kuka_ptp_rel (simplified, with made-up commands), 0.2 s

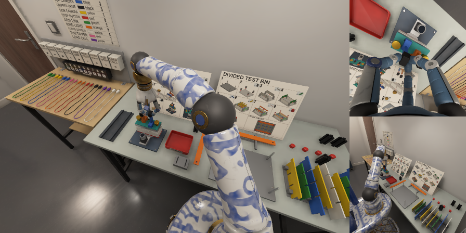R joints -38 42 25 59 -15 81 -29, 415 453 985, -1 3 -100, 2 100 3, 11, tips 0 -23 146, 7 5 146, -7 5 146. Torso joints 456. Base. Camera 14 177 1478, 63 22 -75, 33 -94 0

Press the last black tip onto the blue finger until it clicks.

PTP_REL {A1 0.02, A2 0.12, A3 -0.04, A4 0.39, A5 -0.04, A6 -0.49, A7 0.06}
GRIP(0.0)
